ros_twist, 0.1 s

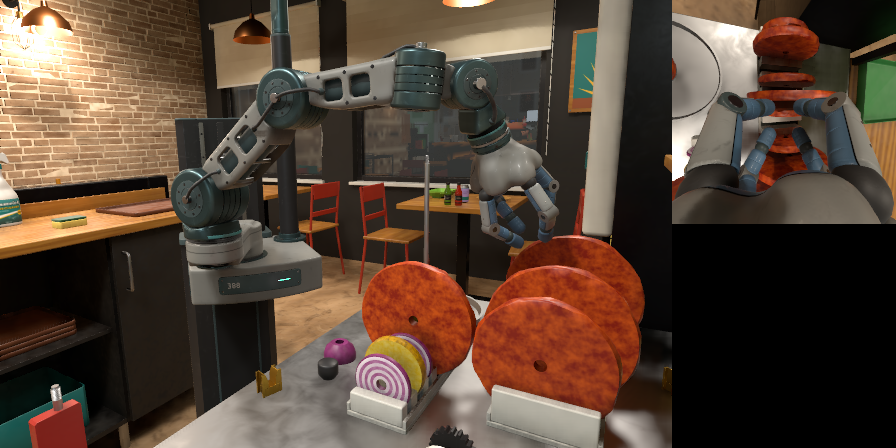R 538 436 229, 0 50 -87, 100 -4 -2, 40, tips 0 -30 157, 30 0 158, 0 30 158, -30 0 158. Base. Camera 1122 -96 382, -93 31 -19, 32 95 -3

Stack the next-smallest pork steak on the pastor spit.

twist: {linear: {x: 0.031, y: 0.018, z: -0.087}, angular: {x: 0.00, y: 0.00, z: 0.00}}
gripper: {position: 0.041}
thumb: {thumb_x: 0.000, thumb_y: 0.000, thumb_z: 0.000}
index: {index_x: 0.000, index_y: 0.000, index_z: 0.000}
middle: {middle_x: 0.000, middle_y: 0.000, middle_z: 0.000}
ring: {ring_x: 0.000, ring_y: 0.000, ring_z: 0.000}
cmd_vel: {linear: {x: 0.000, y: 0.000}, angular: {z: 0.00}}
